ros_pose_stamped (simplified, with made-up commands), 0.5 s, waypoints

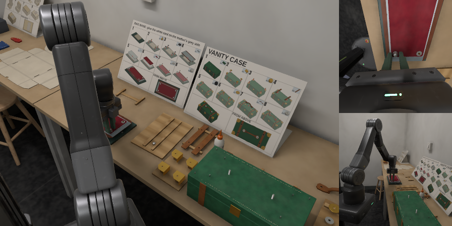R 216 442 46, 0 -1 -100, 89 45 0, 19. Base. Camera 8 -428 834, 37 68 -64, 88 -48 0
pose: {position: {x: 0.2165, y: 0.4422, z: 0.0456}, orientation: {x: 0.523, y: 0.852, z: -0.003, w: 0.001}}
gripper: {position: 0.0193}
base: {forward: 0.0000, left: 0.0000, turn_left: 0.000}

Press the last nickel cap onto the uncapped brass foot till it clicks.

pose: {position: {x: 0.3379, y: 0.3181, z: 0.0525}, orientation: {x: 0.531, y: 0.848, z: -0.002, w: 0.002}}
